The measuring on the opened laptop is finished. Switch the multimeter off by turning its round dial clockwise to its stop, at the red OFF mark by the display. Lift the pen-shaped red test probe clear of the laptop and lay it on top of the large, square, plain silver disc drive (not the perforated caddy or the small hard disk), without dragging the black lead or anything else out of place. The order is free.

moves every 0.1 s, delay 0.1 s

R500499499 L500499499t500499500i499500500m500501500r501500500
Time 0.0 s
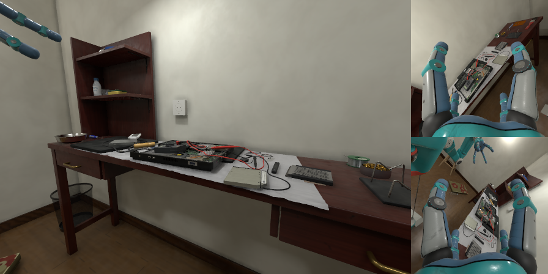C509 R568462293408521532533502595126t500427623i572500623m500572623r428500623e624505230 L439461318583525550555481419126t500573623i573500623m500427623r427500623e373517289

L501501505497499498500t500491500i491500500m500509500r509500500
L504504516493498496500t500488500i488500500m500512500r512500500
L507508527487496494500t500489500i489500500m500511500r511500500
L510511536482494492500t500492500i489500500m500511500r511500500
L512515545477493490500t500494500i489500500m500511500r511500500
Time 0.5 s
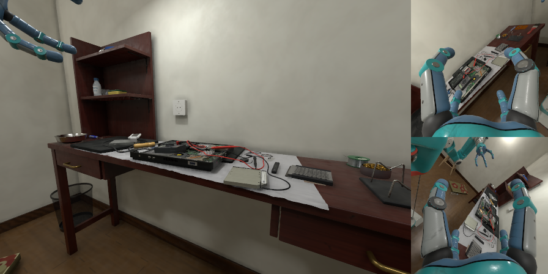C509 R568462293408521532533502594126t500427623i572500623m500572623r428500623e624505230 L442465329582527550557461428105t500559623i559500623m500441623r441500623e374517289

L514519552472491488500t500495500i489500500m500511500r511500500
L515521556468488488500t500495500i489500500m500511500r511500500
L516522557466486490500t500494500i489500500m500511500r511500500
L516523556465485491500t500492500i489500500m500511500r511500500
L515524554463483491500t500491500i488500500m500512500r512500500
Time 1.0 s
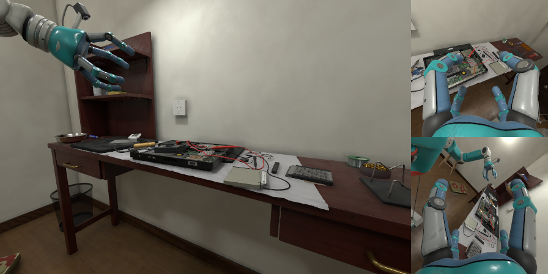C509 R568462293408521532533502594126t500427623i572500623m500572623r428500623e624505230 L450478360578541547555419479080t500550624i543500624m500457624r457500624e375508298

L513524551463480492500t500491500i488500500m500512500r512500500
L512523547463478494500t500492500i495500500m500505500r505500500
L512523543464477496500t500489500i494500500m500506500r506500500e520474531
L511523540465475497500t500494499i498500499m500502499r502500499e526480532
L510522535467473499500t500493498i487500496m500513496r513500496e530486531
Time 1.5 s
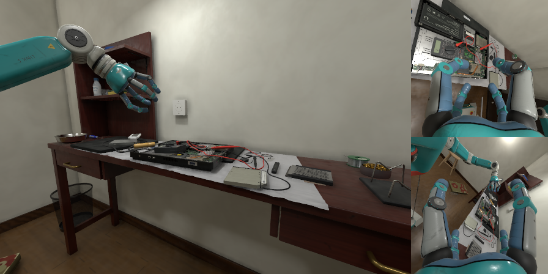C509 R568462293408521532533502594126t500427623i572500623m500572623r428500623e624505230 L457493385565565540538427556055t500536623i532500623m500468623r468500623e384494314

L509521531468472500500t500496500i499500500m500501500r501500500
L509521528469470502500t500493499i491500498m500509498r509500498
L508521525471469504500t500486496i483500494m500517494r517500494
L507521521474468506500t500498500i499500500m500501500r501500500
R499498499 L505522518475467508500t500503501i509500502m500491502r491500502
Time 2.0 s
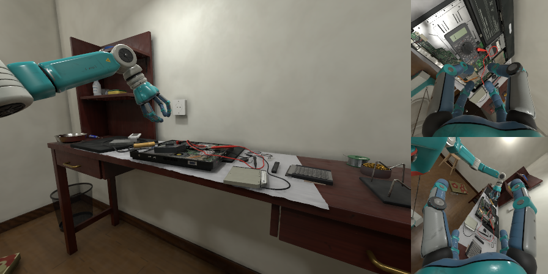C509 R568462293408521532533502594126t500427623i572500623m500572623r428500623e624505230 L461507400542587526493474596028t500524620i517500619m500483619r483500619e405488329

L504520514479468509500
L504517510483470509500t500503501
L503514506486475509500
L502511503490480508500
L501507502494486506500
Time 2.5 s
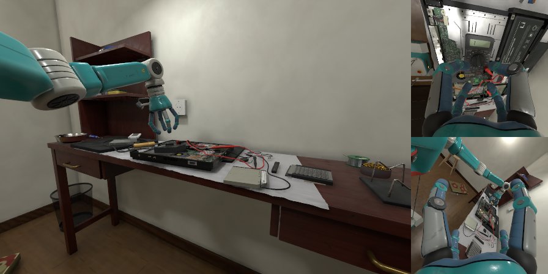C509 R568462293408521532533502594126t500427623i572500623m500572623r428500623e624505230 L463517405517598511447500585048t500531623i531500623m500469623r469500623e424484335

L500504501497492503500
L500501500499497501500
L499500499500499501500
L499498499
hold
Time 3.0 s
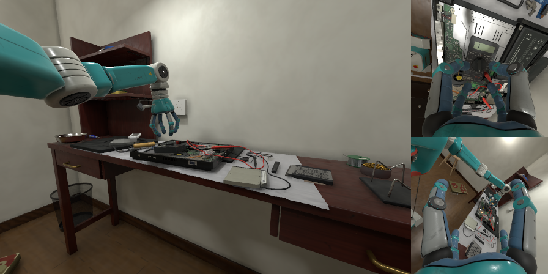C509 R568462293408521531533502595126t500427623i572500623m500572623r428500623e624505230 L463519405512599509440500580048t500531623i531500623m500469623r469500623e427483336

hold
hold
hold
L500497499
hold
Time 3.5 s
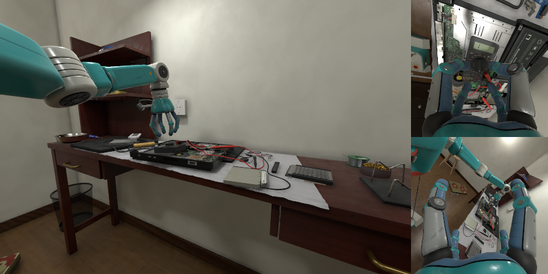C509 R568462293408521531533502595126t500427623i572500623m500572623r428500623e624505230 L463518405512599509440500580048t500531623i531500623m500469623r469500623e427483336

hold
hold
L500503501499500499500t500491500i492500500m500508500r508500500
L501508502t500489500i489500500m500511500r511500500
L503513502t500489500i489500500m500511500r511500500
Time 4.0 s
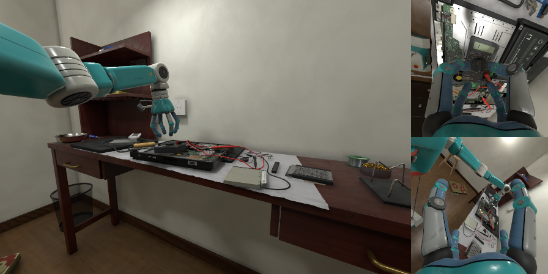C509 R568462293408521531533502595126t500427623i572500623m500572623r428500623e624505230 L463520406513599508440501580037t500524623i526500623m500474623r474500623e429483336

L502515501499501500500t500497499i495500499m500505499r505500499
L502514500t500490496i485500494m500515494r515500494
L501510499t500499500i498500500m500502500r502500500
L500507499t500491497i488500495m500512495r512500495
L500504499t500503502i504500503m500496503r496500503
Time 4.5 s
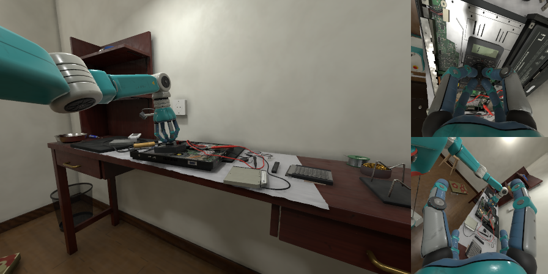C509 R568462293408521531533502594126t500427623i572500623m500572623r428500623e624505230 L464528406513599507441502581016t500515621i514500621m500486621r486500621e430486336

L500503499t500497499i495500498m500505498r505500498
L500502499t500504502i506500503m500494503r494500503
Li504500502m500496502r496500502
Lt500503502
Li504500502
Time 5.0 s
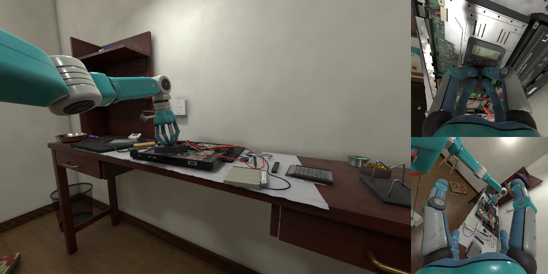C509 R568462293408521532533502594126t500427623i572500623m500572623r428500623e624505230 L464529406513599507441502581019t500517623i515500622m500485622r483500623e430487336

Li504500502m500497502
L500500499t500496500i499500502m500501502r503500501
L500502499t500495500i498500501m500502501r504500500
L500504499500501500500i497500501m500503501r505500500
L500505499501506500500t500497498i496500498m500504498r505500497
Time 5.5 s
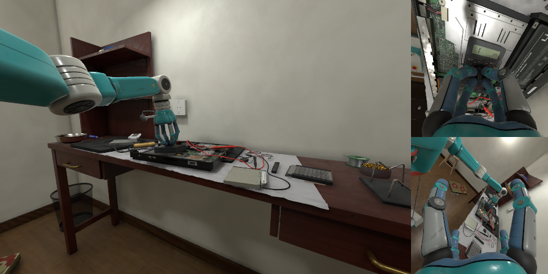C509 R568462293408521532533502594126t500427623i572500623m500572623r428500623e624505230 L464529406513599507442502581013t500514623i513500622m500487623r485500623e430487336

L500505499502513501500t500494497i493500497m500507497r509500496
L500504499503520502500r508500496
L500503499503527502500i496500499m500503499
L500503499504536503500i496500498
L500503499506542503500
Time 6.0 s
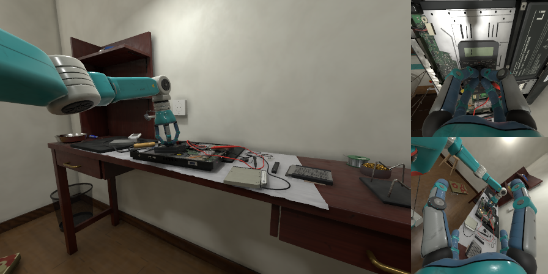C509 R568462293408521532533502594126t500427623i572500623m500572623r428500623e624505230 L464529406514599507482495598009t500512622i511500621m500490621r487500622e429487336

L500503499506546503500i495500498m500503499
L500503499506549504500t500495497i494501497m500505498r509501496
L500503499507550504500t500494496i492501496m500506497r510501495
L500503499507550504500t500494497i492501496r509501496
L501503499507549504500i492501496m500507497r509501496
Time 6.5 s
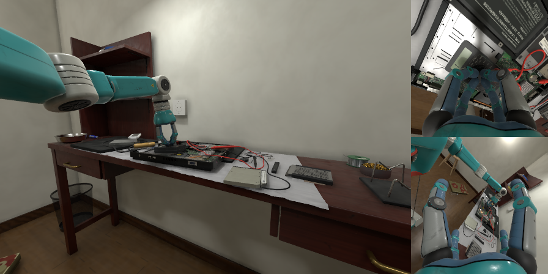C509 R568462293408521532533502595126t500427623i572500623m500572623r428500623e624505230 L464529406514599508566485574007t500510621i511500621m500490621r488500621e428486336

L501503499507550504500t500496499i492501496e502504501
L501503499506550504500i492501496
L501504499506550504500
L501504499507550504500
L501504499507550504500
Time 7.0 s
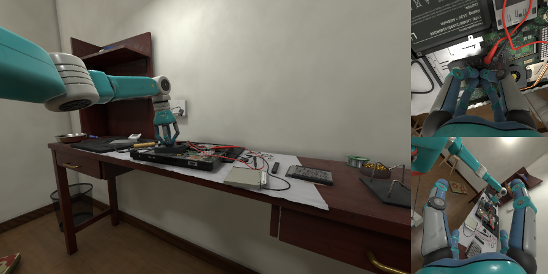C509 R568462293408521532533502594126t500427623i572500623m500572623r428500623e624505230 L464529406514599508599487489007t500510622i511500622m500489622r488500621e428486336

L501504499506550504500
L501504499506549504500t500497498r507500497
L501504498506547504500t500499499i494500497m500505497r505500498
L501504498505543503500
L501504498504536503500
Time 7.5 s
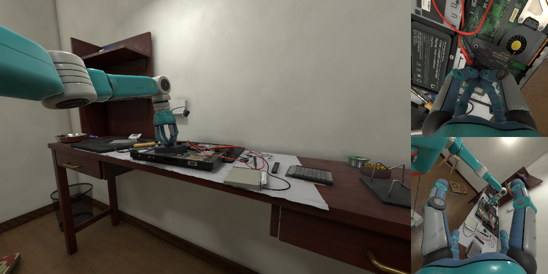C509 R568462293408521532533502594126t500427623i572500623m500572623r428500623e624505230 L464529406514599508554499416007t500510621i511500621m500489622r489500621e428485336

L501504498503529503500
L501504498502522502500
L501504498501515501500
L501504498501509501500
Lt500497499m500506498r507500497
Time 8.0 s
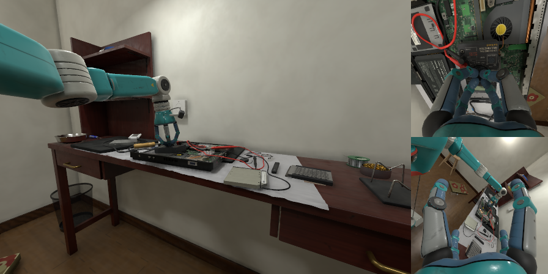C509 R568462293408521532533502594126t500427623i572500623m500572623r428500623e624505230 L464529406514599508521505402006t500510621i512500622m500490621r488500622e428484336

Li492500496m500507497r509500496
Li491500496
hold
L500502499t500500499i495500497m500503498r505500497
L500500498t500506501i503500500m500496501r498500500
